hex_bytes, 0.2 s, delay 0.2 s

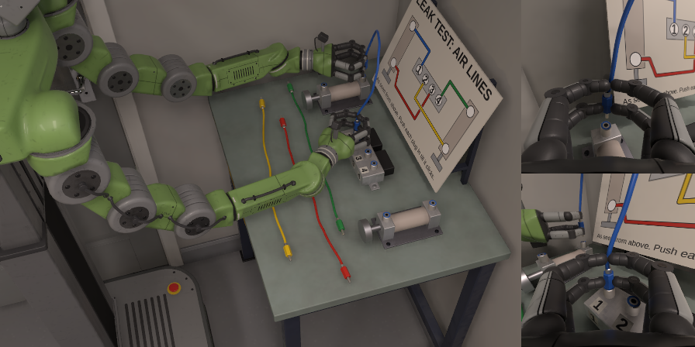R 178 1228 1178, 58 4 82, 82 0 -58, 0, tips 18 -8 131, 18 8 131, -18 13 131, -18 -12 130. L 217 1185 1358, 100 0 -9, -9 0 -100, 0, tips 19 10 132, 18 -5 130, -18 -13 130, -18 11 130. Base. Camera 1316, -5 77 63, 100 6 0

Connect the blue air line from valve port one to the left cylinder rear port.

800800800800800800FFF8008008008008008008008008008008008007CB7FC7F8800800800FFF800800800800800800800800800800800800800800800
